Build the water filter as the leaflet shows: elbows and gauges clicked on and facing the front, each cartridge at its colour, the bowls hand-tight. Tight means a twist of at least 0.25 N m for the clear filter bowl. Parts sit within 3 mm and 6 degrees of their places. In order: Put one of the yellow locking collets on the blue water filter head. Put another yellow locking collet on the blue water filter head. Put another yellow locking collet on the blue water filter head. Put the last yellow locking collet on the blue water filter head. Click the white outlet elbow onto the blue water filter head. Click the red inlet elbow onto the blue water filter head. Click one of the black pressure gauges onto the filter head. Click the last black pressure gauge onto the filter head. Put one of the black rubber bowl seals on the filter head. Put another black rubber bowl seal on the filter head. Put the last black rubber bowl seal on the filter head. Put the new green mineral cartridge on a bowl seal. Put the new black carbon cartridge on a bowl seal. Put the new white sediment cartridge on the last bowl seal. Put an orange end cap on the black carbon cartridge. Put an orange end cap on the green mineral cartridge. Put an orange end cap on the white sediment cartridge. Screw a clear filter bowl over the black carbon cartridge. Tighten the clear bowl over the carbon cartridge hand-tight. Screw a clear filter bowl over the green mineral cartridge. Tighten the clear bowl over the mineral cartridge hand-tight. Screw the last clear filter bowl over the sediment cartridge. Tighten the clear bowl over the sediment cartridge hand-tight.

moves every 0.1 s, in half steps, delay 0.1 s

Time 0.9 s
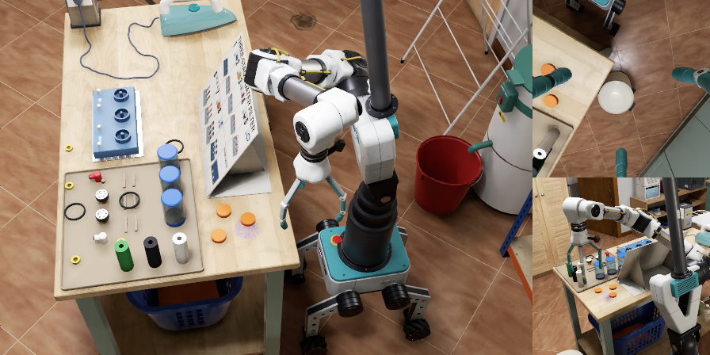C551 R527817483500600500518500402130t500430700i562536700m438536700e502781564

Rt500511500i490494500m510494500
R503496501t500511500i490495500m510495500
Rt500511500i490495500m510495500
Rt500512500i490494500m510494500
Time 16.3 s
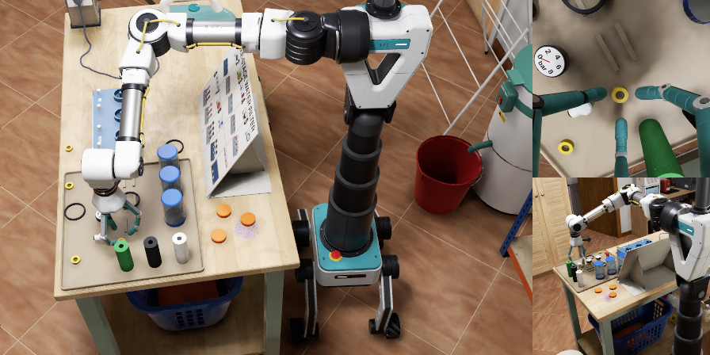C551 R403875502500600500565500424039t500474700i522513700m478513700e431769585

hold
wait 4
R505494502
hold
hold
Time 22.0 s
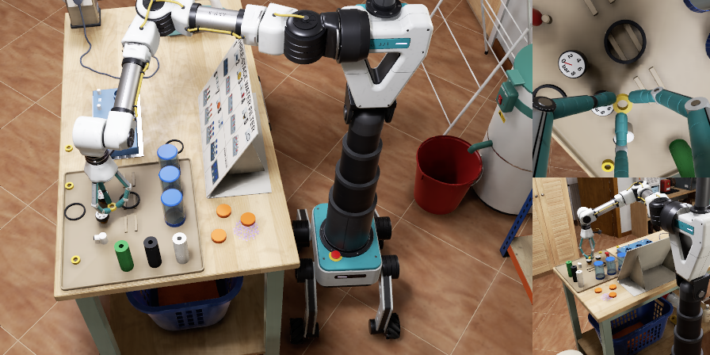C551 R395867525500600499560500420018t500486699i514508699m485509699e433767603

R451472668502516499500
R449474669502516499500e540490592
R449476669500516500500e540496585
R449482665500514500500e539500574
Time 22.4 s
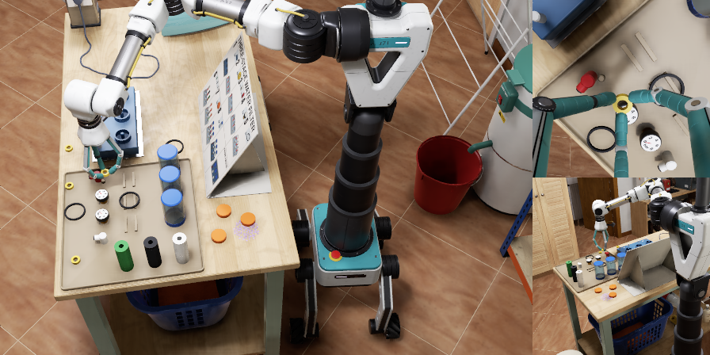C551 R386863552500600500552500415018t500486699i514508699m485509699e440764621

R452490654501514502500e533502559
R457502638503512501500i489495496m509493497
R467516605503510501500
R478526575
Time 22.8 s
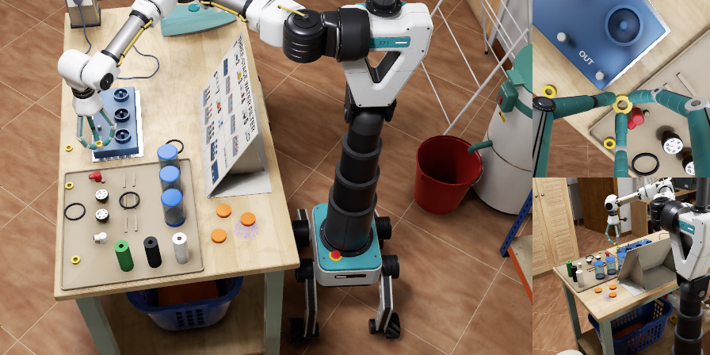C551 R378863576500600500546500411018t500486699i514509699m485508699e447764634

R490528541
R496522518501502502500m511495497
R502514504
R504508498
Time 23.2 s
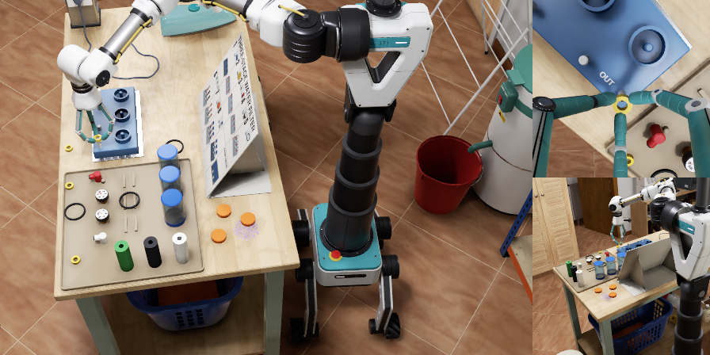C551 R376867584500600500544500410018t500486699i513509699m484508699e448764636

hold
Rt500507498i491493497m512495496
hold
R502498499
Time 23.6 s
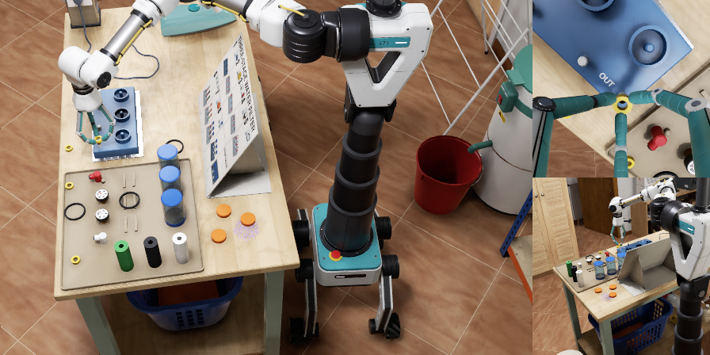C551 R376868583500600501544501410018t500486699i514509699m485509699e448765636

hold
Ri489495496m510493496
R504498498499500498500
R502502499
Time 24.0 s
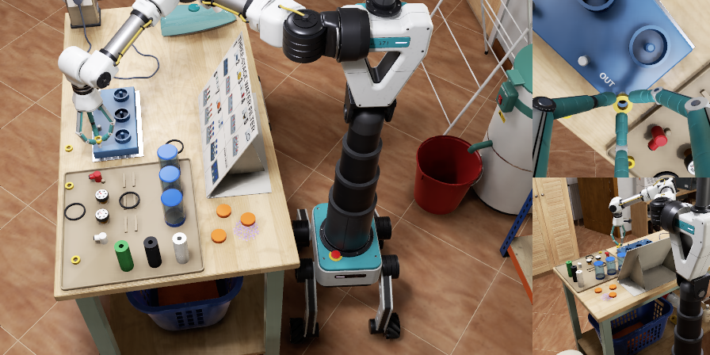C551 R376868583500600500544501410018t500486699i514509699m485509699e448765636

R502504499
R502508499
R502510499
R502514499
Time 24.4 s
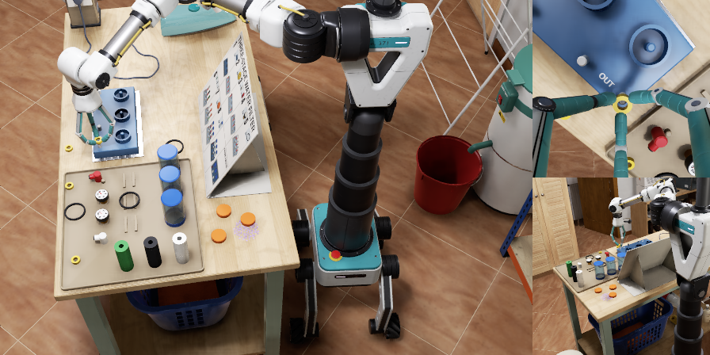C551 R376869583500600500544500410018t500486699i514509699m485508699e448765635

R502518499
R504522498
R504524498
R504520498
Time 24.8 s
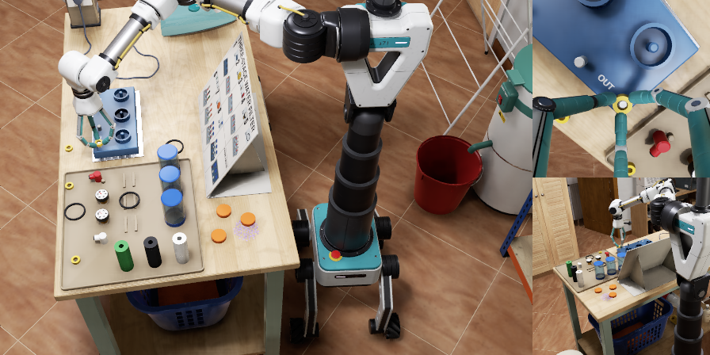C551 R376873583501600500544500410018t500486699i514509699m485508699e447766635

R502514499i490493496m511495496
hold
hold
hold
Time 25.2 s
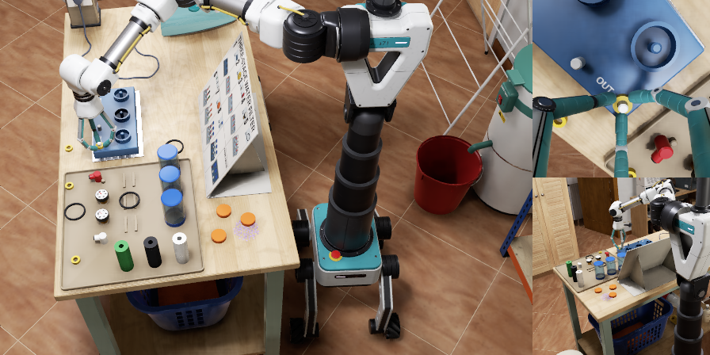C551 R376875583500600500544500410018t500486699i514508699m485509699e447767634

hold
hold
R504498498
R503500496
hold
Ri489495497
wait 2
R503498496t500504499i495497499m505497499
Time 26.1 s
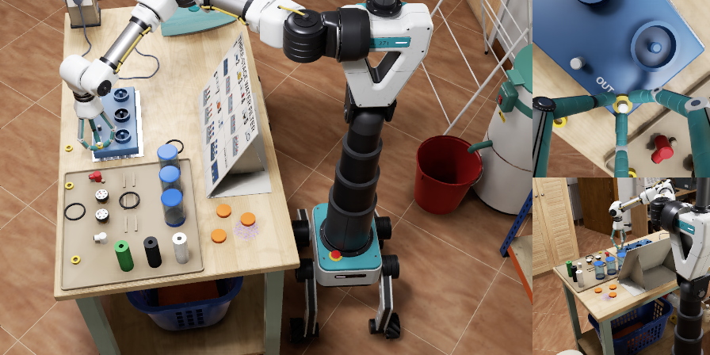C551 R376875583500600500544500410018t500486699i514508699m486509699e447767634

Rt500499500i500499500m500499500
R503496496i501500500m499500500
R504496498t500499500i501501500m499501500
R504494498t500498500i502502500m498502500
R504492498t500497500i502502500m498502500
R504488498t500490500i507504500m493504500
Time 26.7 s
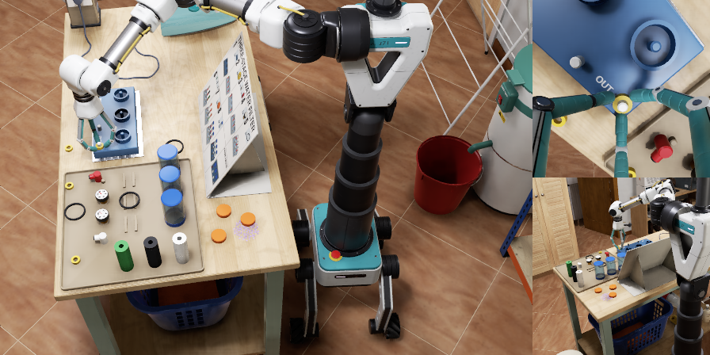C551 R376875583500600500544500410023t500484700i516509700m484510699e446767634

R503482496t500491500i506503500m494503500
R503470485
R504460464m499500500e488502481
R503456428500498500500
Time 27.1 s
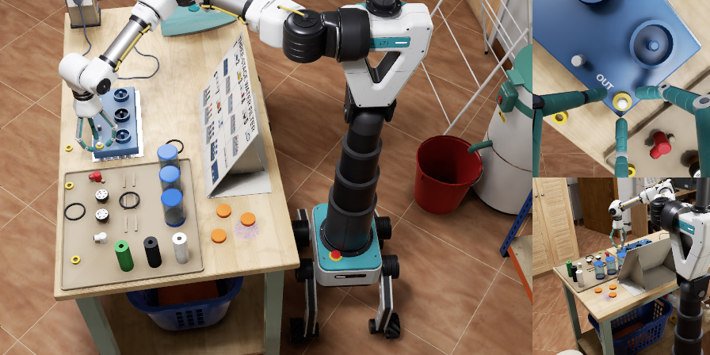C551 R376873583500600500544500410039t500474700i523513700m477513699e447766634

R501460395500496500500
R500468362500494500500
R498474343500494500500e447512395
R501482330500494500500
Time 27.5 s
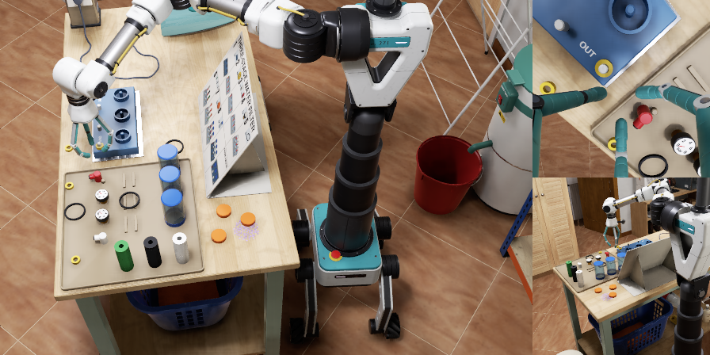C551 R375867569500600500545500411040t500474700i523513700m477513699e443766628

R501486326500494500500
R501490326501494502500
R501492326501492502500
R502496327499492503500
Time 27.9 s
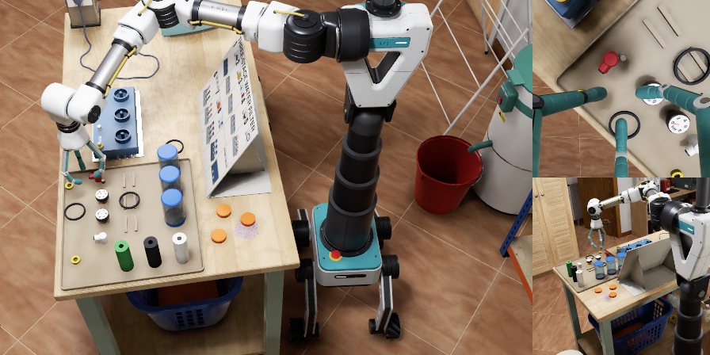C551 R375865542501600500548500412040t500474700i523513700m477513699e435767609

R502498327498492501500
R502504327498494501500
R502510332500494500500
R502520345501494502500
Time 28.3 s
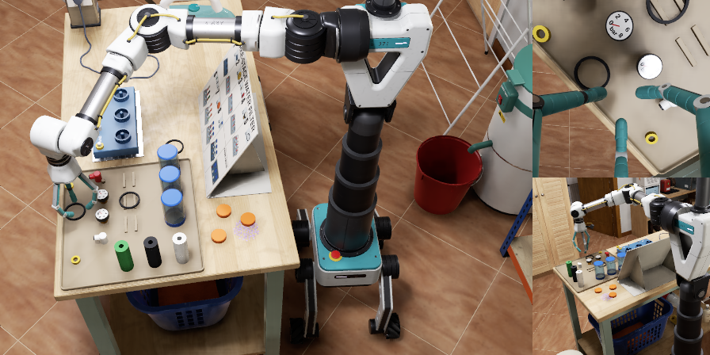C551 R374865514501600500552500415040t500474700i523513700m477513699e431768585

R503526368499494503500
R503534403
R504536439
R504532469
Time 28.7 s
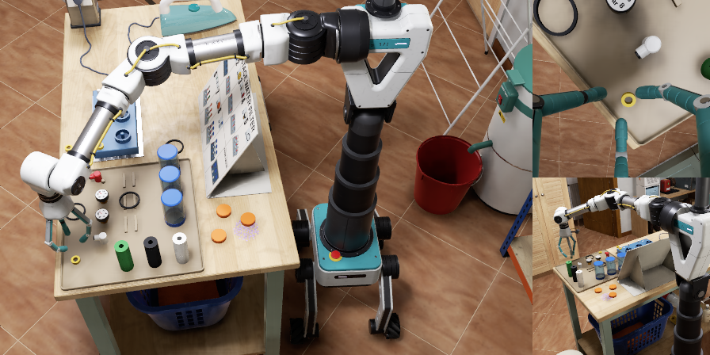C551 R373869491500600501554500416040t500474700i523513700m477513699e433771559

R503522489e515512447
hold
hold
hold
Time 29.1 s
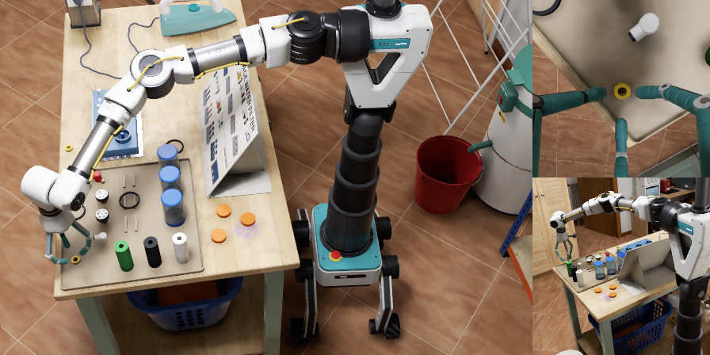C551 R373874486500600500555500416040t500474700i523513700m477513699e435772551

R507496505
hold
hold
hold
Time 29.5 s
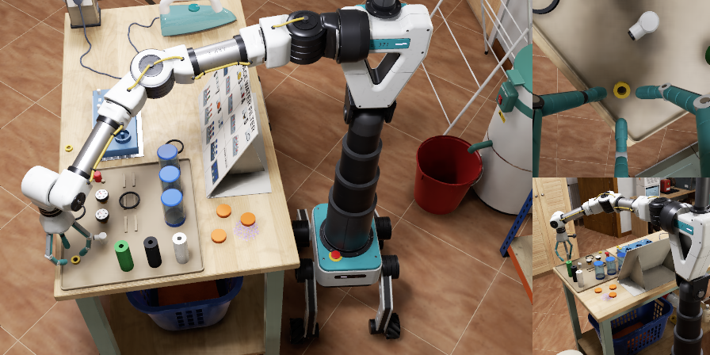C551 R373874486500600500555500416040t500474700i523513700m477513699e435772552

R505508506
R506520508
R509532509
R509538509
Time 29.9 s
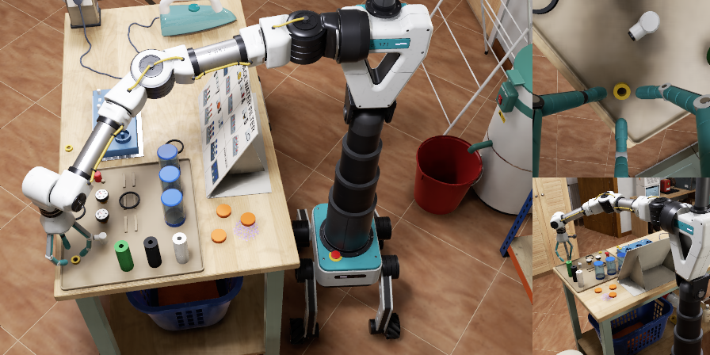C551 R373876486500600500555500416040t500474700i523513700m477513699e435773551

R508534507
R507528505
R507518505
hold
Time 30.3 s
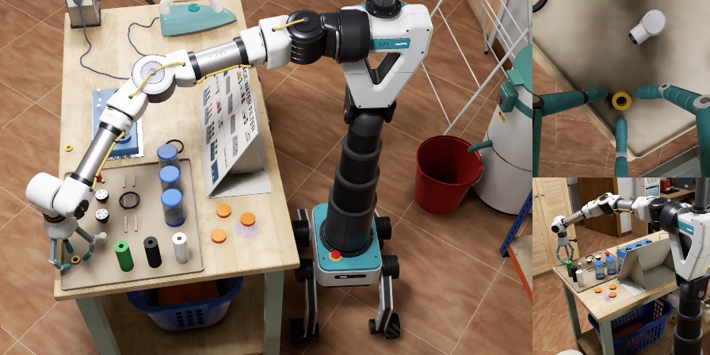C551 R374882487500600500555500416040t500474700i523513700m477513699e436775549

R505502506
hold
Rt500499500
hold
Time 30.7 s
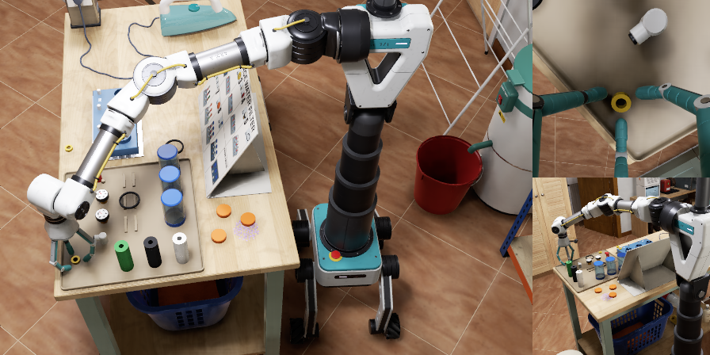C551 R374883487500600500555500416039t500474699i523513699m477513699e436775548

hold
Rt500504500i496498500m504498500
hold
Rt500505500
Rt500504500i497498500m504498500
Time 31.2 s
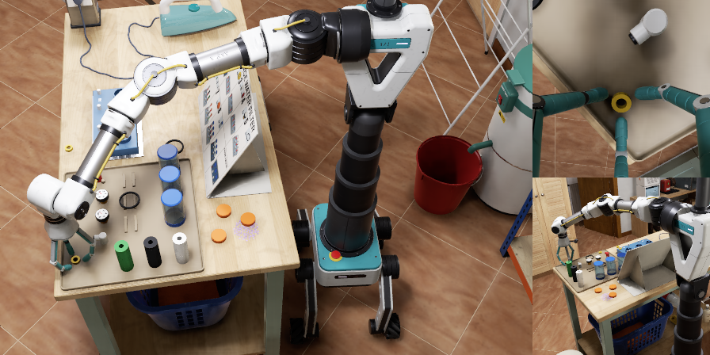C551 R374883487500600500555500416035t500476699i521512699m479512699e436776548

Rt500504500i497498500
Rt500504500m503498500
Rt500504500i497498500m503498500
Rt500504500m503498500
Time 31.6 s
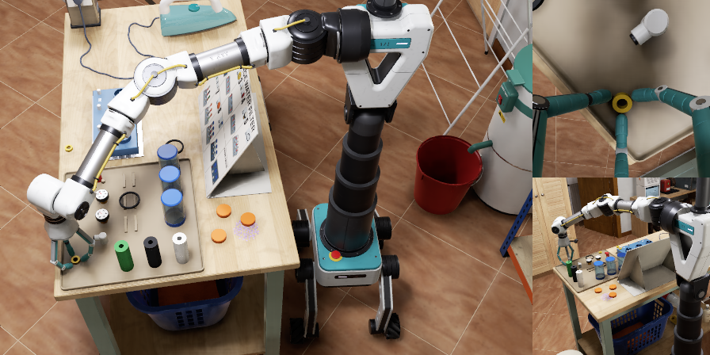C551 R374883487499600500555500416027t500480699i518510699m483510699e436776548

Rt500504501i497498501m503498501
Rt500504501i497498501m503498501
Rt500505500m504497500
Rt500502499i499499499m502499499
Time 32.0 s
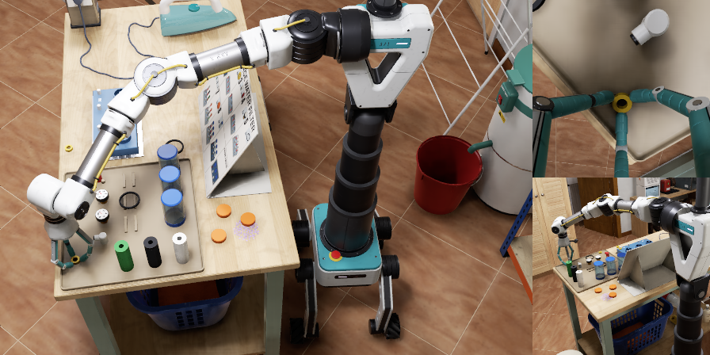C551 R374883487499600500555500416022t500484700i516509700m485509700e436776548

Rt500506497i493496497m507496497
Rt500509497i488493496m511493496
R508498503
R506494503i490494497
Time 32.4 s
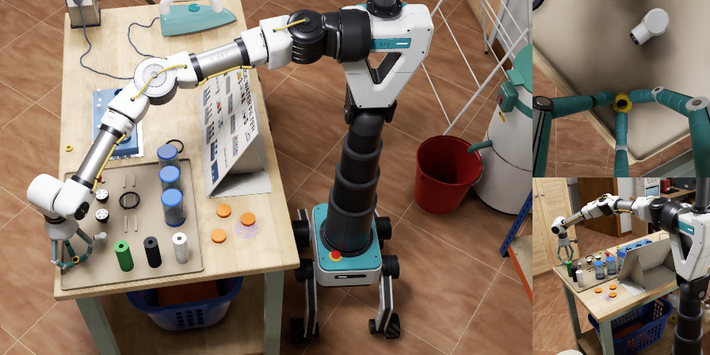C551 R374883487499600500555500416019t500485699i515508699m486508699e437776548

R506484503m511494497
R506474503
R507460514
R505450531
